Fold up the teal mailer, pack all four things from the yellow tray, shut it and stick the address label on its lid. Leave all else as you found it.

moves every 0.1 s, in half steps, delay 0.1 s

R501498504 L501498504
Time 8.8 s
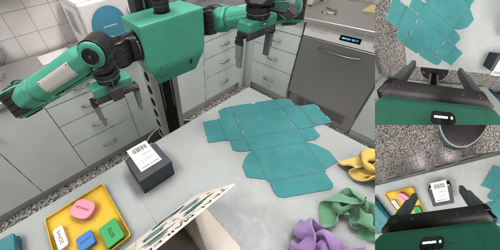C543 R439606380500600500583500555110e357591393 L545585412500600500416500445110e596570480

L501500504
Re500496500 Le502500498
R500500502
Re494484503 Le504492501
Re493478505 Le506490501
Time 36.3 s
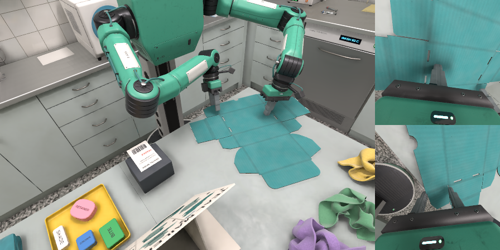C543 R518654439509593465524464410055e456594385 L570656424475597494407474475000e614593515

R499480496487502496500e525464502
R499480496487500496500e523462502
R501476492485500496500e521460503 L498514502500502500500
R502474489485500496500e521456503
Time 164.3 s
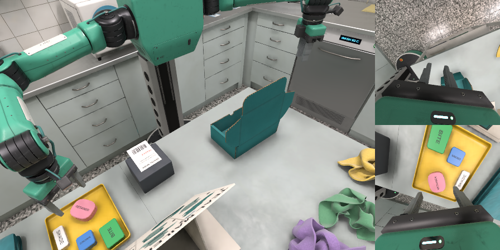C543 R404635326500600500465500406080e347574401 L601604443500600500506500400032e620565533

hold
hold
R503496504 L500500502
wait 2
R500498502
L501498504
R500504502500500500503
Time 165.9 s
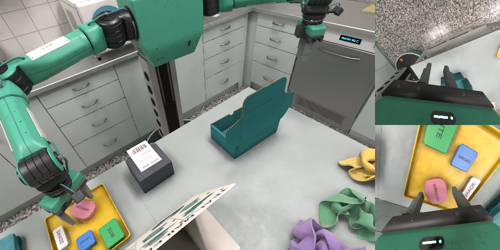C543 R404652326500600500467500405074e350577399 L601604443500600500506500400032e620566533

hold
hold
R500496502498500500486
hold
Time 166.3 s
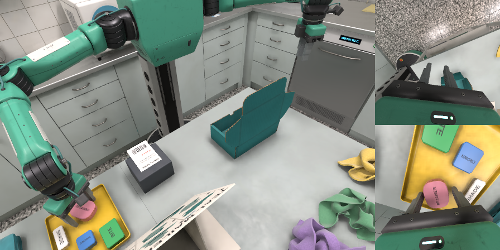C543 R404655326500600500467500406074e350578399 L601604443500600500506500400032e620565533

R500498502500500500500
hold
hold
R500496502500500500490
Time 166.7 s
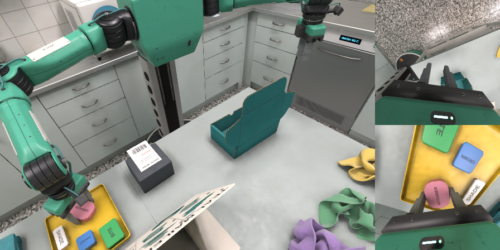C543 R404655326500600500467500406060e350578399 L601604443500600500506500400032e620565533

hold
hold
hold
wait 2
R501478504
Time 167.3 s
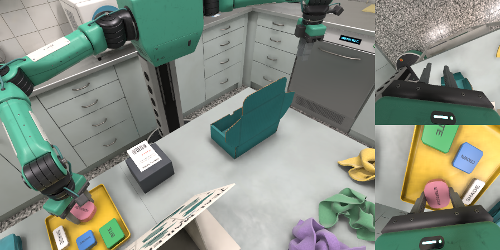C543 R404655326500600500467500406057e350578399 L601604443500600500506500400032e620565533

R501454506
R503426508500496500500
R512410512500492500500
R530410522500490500500
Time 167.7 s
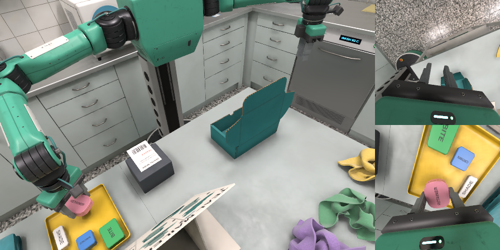C543 R405644327500600500469500405057e349576400 L601604443500600500506500400032e620565533

R548420533500486500500
R564436545500482500500
R571452553500480500500
R578470554502480500500
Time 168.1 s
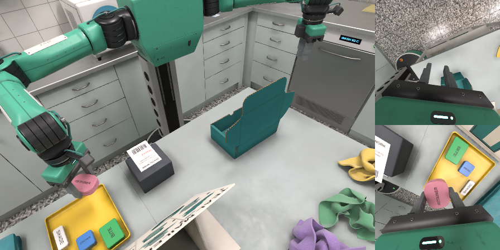C543 R416628334500600499480499402057e349573400 L601604443500600500506500400032e620565533

R583482554502480500500
R585488553500478500500e538500470
R585488553500480500500e540498469
R586488555500480500500
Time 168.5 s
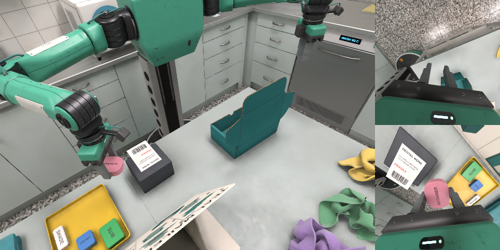C543 R434624345500600499496499400057e354574396 L601604443500600500506500400032e620565533

R586490555500480500500
R585492553500482500500
R587494553502482500500
R589496553502480500500
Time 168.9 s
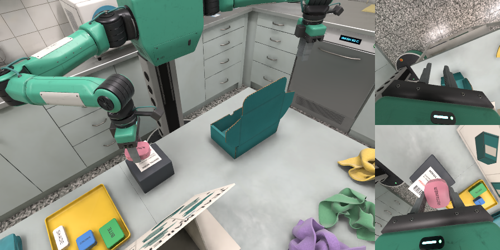C543 R453623356500600499510499401057e364575389 L601604443500600500506500400032e620565533

R587496553500482498500
R585496553500484498500e572500468
R583496554500484500500e576500470
R585500551500484500500
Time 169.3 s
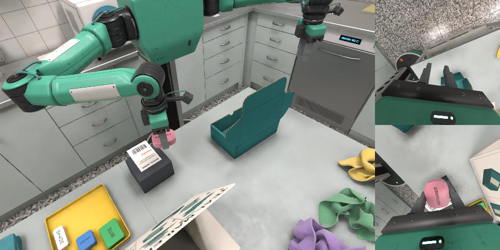C543 R472623367500600500523500403057e378576381 L601604443500600500506500400032e620565533

R587504549500486500500
R587504549500486500500
R587500551500486498500
R585500551500486498500
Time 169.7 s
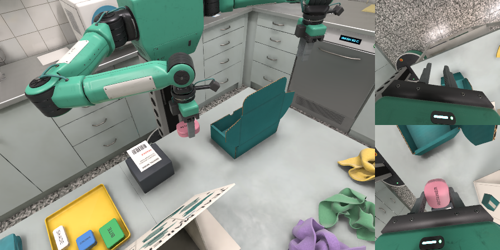C543 R492623378499600500534500406057e397577376 L601604443500600500506500400032e620565533

R583500550500486500500
R585502549500486500500
R587504551500486498500
R587504549500486498500
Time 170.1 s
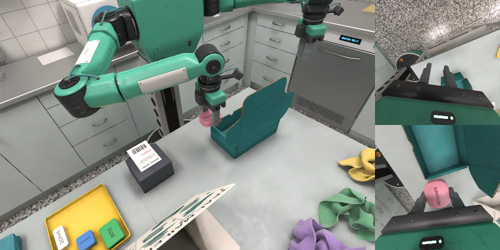C543 R511624388499600500544500410057e417579374 L601604443500600500506500400032e620565533

R585504547500488498500
R586504547500492498500
R586508547500494500500
R586512547500494500500
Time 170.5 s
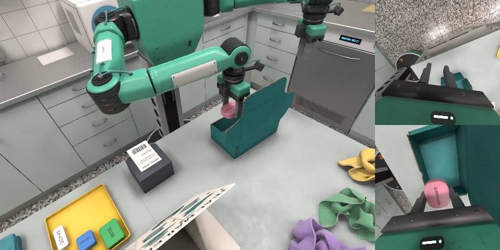C543 R530625398500600500551500414057e437580376 L601604444500600500506500400032e620565533

R582518544500494498500
R568542534500494498500
R552568522500496498500
R528586512
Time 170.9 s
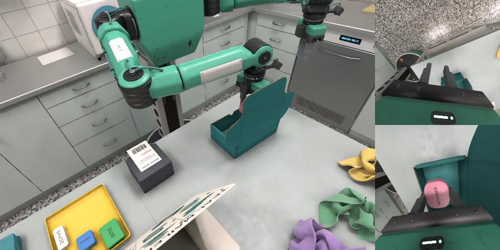C543 R547633407499600500555501416057e456582383 L601604444500600500506500400032e620565533

R509590505
R496578501
R494556501
R496534501
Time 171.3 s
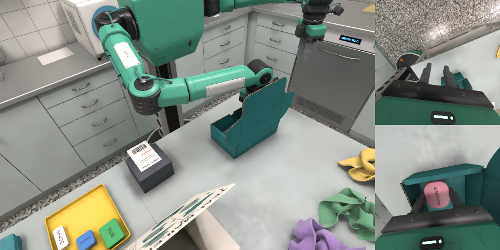C543 R550651408500600500555500416057e459591386 L601604443500600500506500400032e620565533

R496520501
R496510501
hold
hold
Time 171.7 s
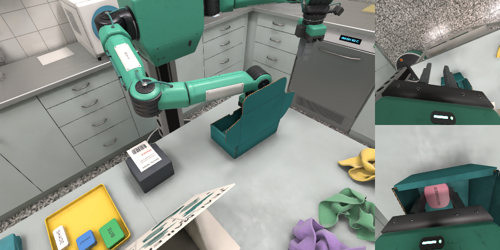C543 R550655408500600500555500416057e459594387 L601604444500600500506500400032e620565533

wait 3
R494498499
hold
R496498499
hold
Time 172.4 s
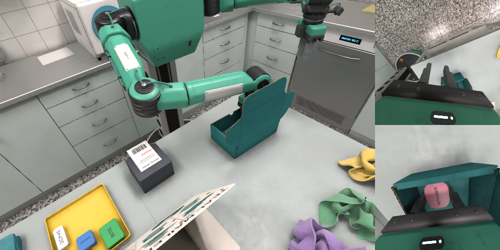C543 R549655407500600500555500416057e459594386 L601604444500600500506500400032e620565533

hold
hold
R498500500500500500515
R498500500500500500508
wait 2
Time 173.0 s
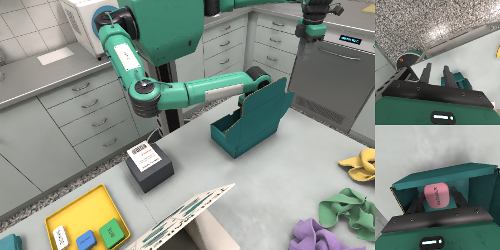C543 R549655407500600500555500416065e459594387 L601604444500600500506500400032e620565533

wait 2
R496496501
R496478501
R496452501
R494424501
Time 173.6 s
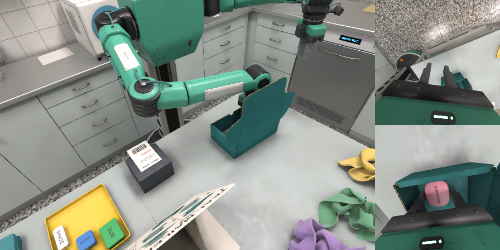C543 R549652407500600500555500416065e459593386 L601604443500600500506500400032e620565533

R492406499
R481402495500504500500
R470412491500508500500
R477446494
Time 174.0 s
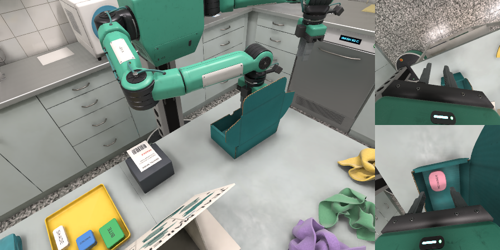C543 R547633407500600500553500415065e457584384 L601604444500600500506500400032e620565533

R489482498
hold
R498500500
R492496499500502500500
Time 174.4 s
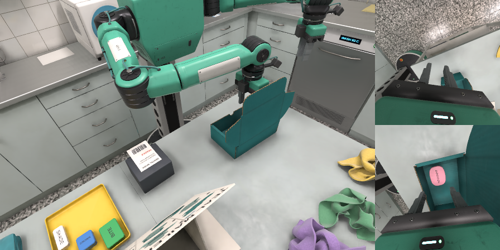C543 R545629406500600500552500414065e455581382 L601604444500600500506500400032e620565533

R459486484500510500500 L496498501
R424476466500520500500
R408478458500522500500
R408486458500520500500
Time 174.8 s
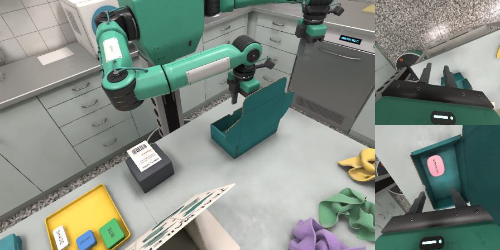C543 R534626401500600500543500410065e447580379 L601604443500600500506500400032e620565533

R410490456500520500500
R413492451500520500500
R415494447500522500500
R414494443500526500500
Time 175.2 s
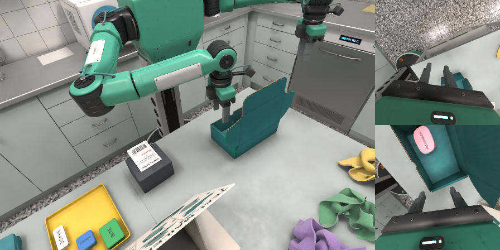C543 R515624391501600499529499404065e427579375 L601604444500600500506500400032e620566533

R416494443500528502500
R418494442500528502500
R420494440500528500500
R419494438500528500500
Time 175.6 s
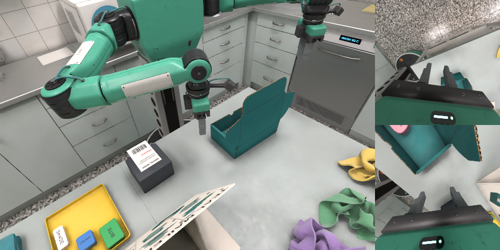C543 R498623378500600500508500400065e407579375 L601604443500600500506500400032e620566533

R421496438500528500500e429492513
R423496435500528500500e435488514
R423498433500528500500
R423502433500528500500
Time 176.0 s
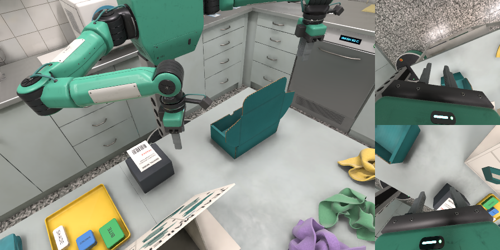C543 R480622364500600500487500401065e390577378 L601604443500600500506500400032e620564533

R425498433500528500500
R425496433500530502500
R428498430498530502500
R432504428498530500500
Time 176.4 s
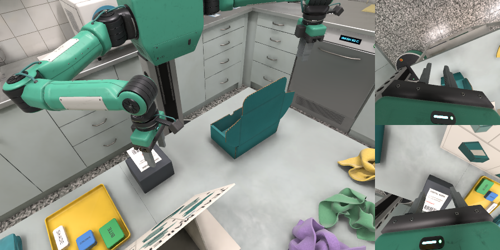C543 R464623349500600500466500406065e378576382 L601604443500600500506500400032e620565533

R433508424498528500500
R435512423500528500500
R437514423500530500500
R439516423498532500500
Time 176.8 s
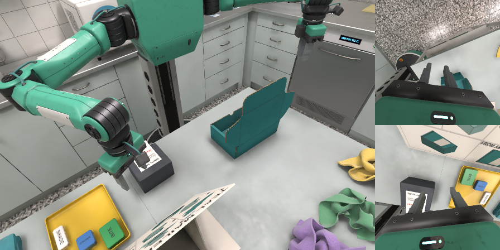C543 R450625332500600501446501416065e373576384 L601604443500600500506500400032e620565533

R439518425498532500500
R442524430498530500500
R450544439498526500500
R460564450498522500500e517514493
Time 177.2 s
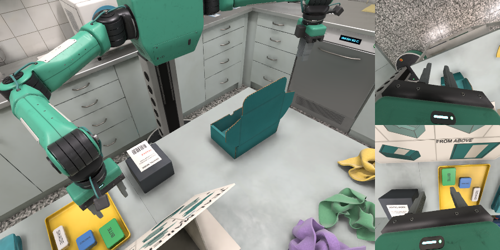C543 R437630316500600500428500431065e372578384 L601604443500600500506500400032e620565533

R472560466498514500500
R482542479498508500500
R491522491
R498506500498502500500
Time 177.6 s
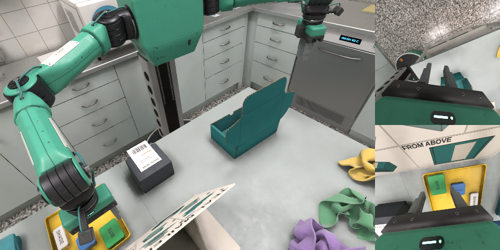C543 R431642309500600500421500438065e375580384 L601604443500600500506500400032e620565533

hold
hold
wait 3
R503496504
hold
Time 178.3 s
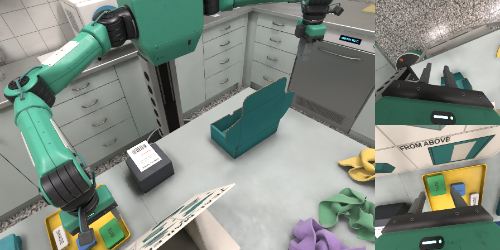C543 R431643309500600499421500439065e375581384 L601604443500600500506500400032e620565533

hold
hold
R500514500502498500493
R502528498502494500500
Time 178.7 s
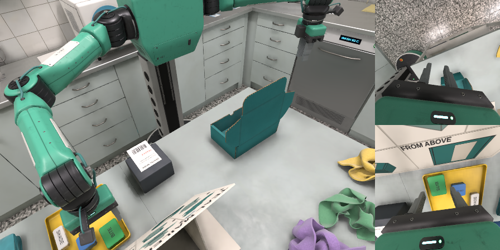C543 R431643309500600499421500439065e375581384 L601604443500600500506500400032e620565533

R502534500
R500528500
R498516502
hold
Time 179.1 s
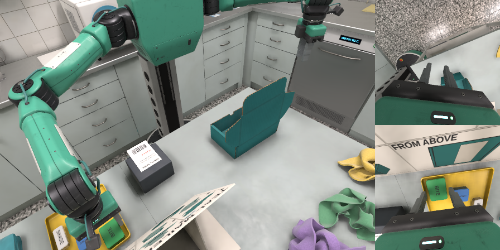C543 R431649308500600501423500437058e377583383 L601604443500600500506500400032e620565533

hold
hold
hold
R500502502
R500506502
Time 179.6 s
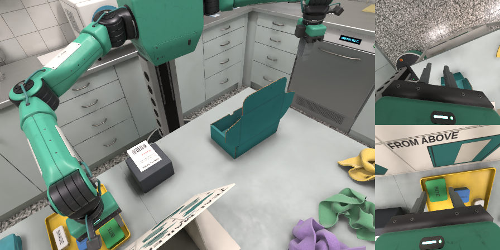C543 R431650308500600500423500437058e377584383 L601604443500600500506500400032e620565533

R500508502
R498508502
R498510502
R498510502
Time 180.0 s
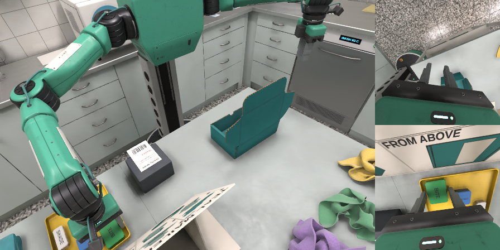C543 R431652308500600500423500437058e377584383 L601604443500600500506500400032e620565533

R501510504
hold
hold
hold
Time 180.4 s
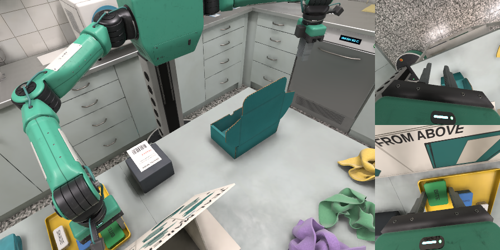C543 R431654308500600500423500437058e377585383 L601604443500600500506500400032e620565533

R500498502500500500492
R501498504500500500485
hold
R500498502
R500498502
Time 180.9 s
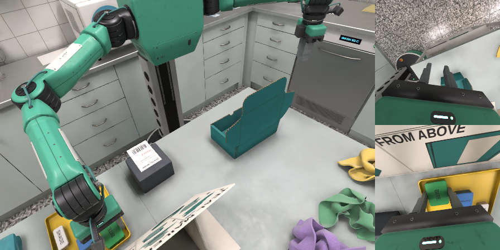C543 R432654308500600501423500437051e377585383 L601604443500600500506500400032e620565533

hold
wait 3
R500478502
R501454504
R504426512500496500500
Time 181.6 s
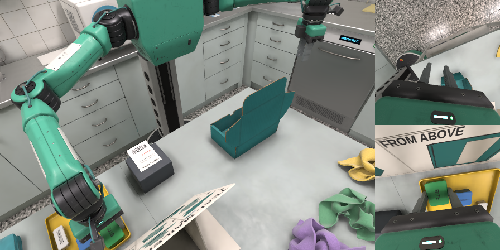C543 R432652308500600500423500437051e377585383 L601604443500600500506500400032e620565533

R512410522500490500500
R522410537500484500500
R532422550500482500500
R540442560500476500500
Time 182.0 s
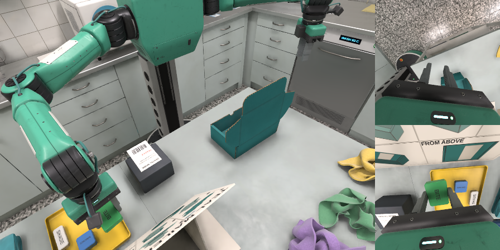C543 R435634314500600500428500430051e373579384 L601604443500600500506500400032e620565533

R545462568502468500500
R550474575502464500500
R555480580500466500500
R559482580500468500500e511494494
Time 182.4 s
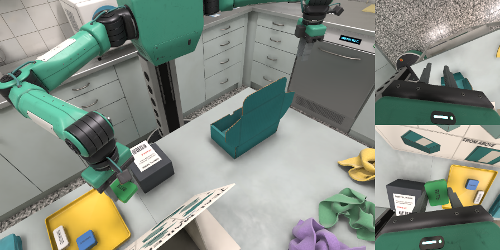C543 R445626328500600500447500415051e371577385 L601604443500600500506500400032e620565533

R563484577502468500500e522494488
R567490576502466500500
R569494574500466500500
R571494574500466500500
